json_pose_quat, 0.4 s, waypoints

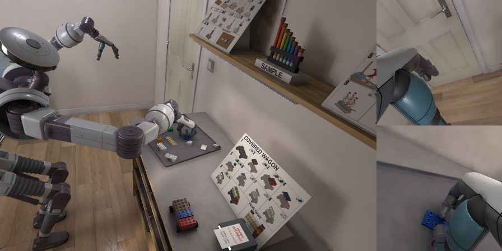R 927 -252 11, 4 -3 -100, 86 -51 5, 6, tips 25 39 133, 27 76 136, 9 54 85. L 599 481 329, 0 0 -100, -98 -18 0, 119, tips 21 14 152, 30 -130 154, 6 -130 154. Camera 269 -1279 866, 46 71 -53, 87 -47 11
{"right": {"position": [0.927, -0.252, 0.011], "rotation": [0.023, 0.870, 0.493, 0.012], "gripper": 0.006, "thumb": [0.025, 0.039, 0.133], "index": [0.027, 0.076, 0.136], "middle": [0.009, 0.054, 0.085]}, "left": {"position": [0.599, 0.481, 0.329], "rotation": [0.000, -0.767, 0.642, 0.000], "gripper": 0.119, "thumb": [0.021, 0.014, 0.152], "index": [0.030, -0.130, 0.154], "middle": [0.006, -0.130, 0.154]}}

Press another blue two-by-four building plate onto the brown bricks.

{"right": {"position": [0.927, -0.252, 0.014], "gripper": 0.000, "thumb": [0.025, 0.042, 0.132], "index": [0.027, 0.073, 0.135], "middle": [0.009, 0.055, 0.082]}, "left": {"position": [0.600, 0.481, 0.329], "rotation": [0.000, -0.765, 0.644, 0.001]}}
